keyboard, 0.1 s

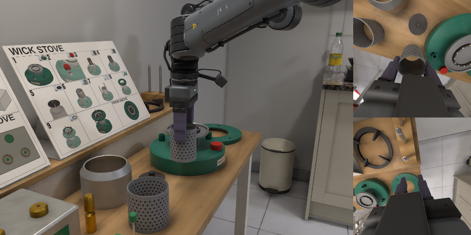R 34 141 1276, -12 99 6, 44 0 90, 32. L 18 246 732, 0 100 0, 27 0 96, 66. Base. Camera 400, 0 27 96, 100 0 0

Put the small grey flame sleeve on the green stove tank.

L> d2 r14 w18 x10
